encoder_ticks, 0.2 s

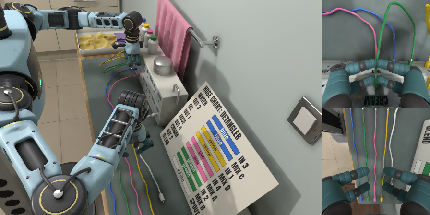R joints 76 76 -80 131 85 -90 55, 361 -262 907, 0 0 -100, 100 0 0, 24, tips 19 -20 109, 19 20 109, -19 20 109, -19 -20 109. L joints 60 45 -56 97 70 -104 -48, 495 226 901, 1 0 -100, 2 100 0, 0, tips 19 7 109, 19 -6 110, -19 -11 108, -19 10 107. Torso joints 659. Base. Camera 224 -723 1590, 31 65 -69, 93 -34 10
2917,2907,1143,3539,3020,1023,2677,24,19,-20,109,19,20,109,-19,20,109,-19,-20,109,2735,2559,1414,3157,2849,867,1507,0,19,7,109,19,-6,110,-19,-11,108,-19,10,107,659,0,0,2048

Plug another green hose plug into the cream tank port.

2916,2905,1143,3536,3020,1022,2676,24,19,-20,109,19,21,109,-19,21,109,-19,-21,109,2740,2549,1412,3138,2847,867,1499,0,19,2,106,19,1,104,-19,-7,105,-19,6,105,659,0,0,2048
